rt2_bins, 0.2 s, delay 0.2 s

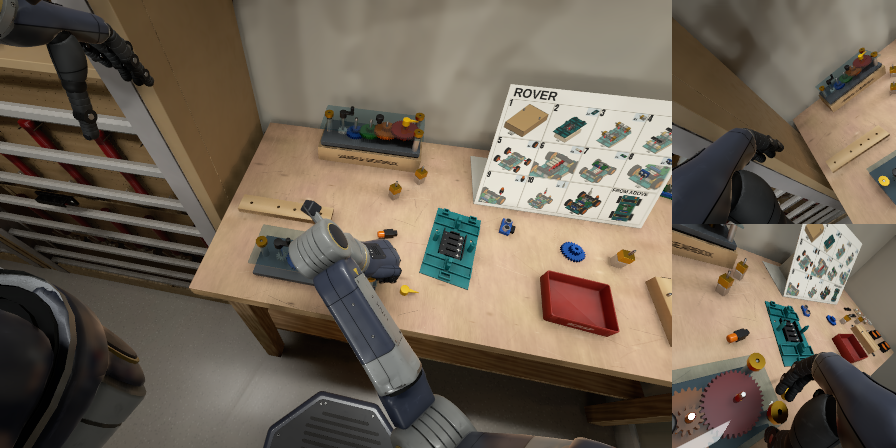R 404 7 89, 0 0 -100, 63 -78 0, 36, tips 15 21 125, 23 73 125, 6 72 126, -10 40 66, -22 39 60. L 406 374 434, 0 0 -100, -100 0 0, 96, tips 15 12 123, 21 -106 124, 4 -106 125, -13 -107 122, -28 -104 102. Base. Head 12 55. Camera 103 18 684, 56 12 -82, 21 -98 0

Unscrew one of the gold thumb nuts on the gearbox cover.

0 128 129 126 128 128 106 158 128 128 128 128 128 128 128 128 128 128 128 128 128 128 128 128 128 128 128 128 128 0 128 128 128 128 128 128 128 128 128 128 128 128 128 128 128 128 128 128 128 128
